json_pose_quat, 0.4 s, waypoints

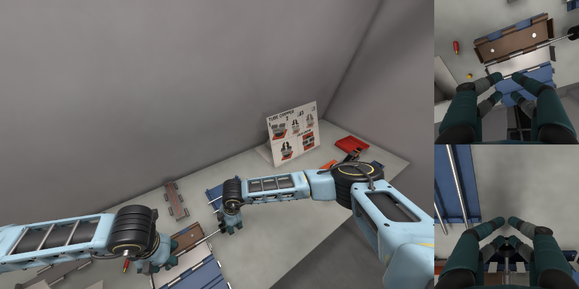R 386 -105 63, 0 0 -100, -94 -34 0, 4, tips 19 -10 131, 19 10 131, -19 10 131, -19 -11 131. L 277 118 177, 0 -3 -100, 1 -100 3, 14, tips 19 15 131, 19 -15 131, -19 -15 131, -19 15 131. Base. Camera 137 -15 711, 74 -12 -66, -16 -99 0
{"right": {"position": [0.386, -0.105, 0.063], "rotation": [0.000, -0.818, 0.575, 0.000], "gripper": 0.004, "thumb": [0.019, -0.010, 0.131], "index": [0.019, 0.010, 0.131], "middle": [-0.019, 0.010, 0.131], "ring": [-0.019, -0.011, 0.131]}, "left": {"position": [0.277, 0.118, 0.177], "rotation": [0.014, 1.000, 0.004, -0.001], "gripper": 0.014, "thumb": [0.019, 0.015, 0.131], "index": [0.019, -0.015, 0.131], "middle": [-0.019, -0.015, 0.131], "ring": [-0.019, 0.015, 0.131]}, "base": [0.000, 0.000, 0.000]}

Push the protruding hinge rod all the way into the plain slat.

{"right": {"position": [0.365, -0.052, 0.062], "rotation": [0.000, -0.818, 0.575, -0.001], "gripper": 0.005, "index": [0.019, 0.011, 0.132], "middle": [-0.019, 0.011, 0.131]}, "left": {"position": [0.277, 0.119, 0.177], "index": [0.019, -0.015, 0.130], "middle": [-0.019, -0.015, 0.130], "ring": [-0.019, 0.015, 0.130]}}
